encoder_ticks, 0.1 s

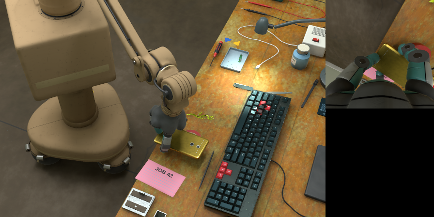R joints 74 65 124 -6 102 -26, 195 -646 59, -15 17 -97, 65 -72 -23, 59, tips 0 -12 119, 46 27 122, -47 27 122. Torso joints 59. Camera -65 -1401 1080, 21 62 -75, 94 -35 -2
2888,2792,3454,1982,3206,1747,59,0,-12,119,46,27,122,-47,27,122,59

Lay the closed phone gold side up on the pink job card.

2905,2810,3431,1978,3202,1730,44,0,-9,116,36,20,121,-36,21,121,59
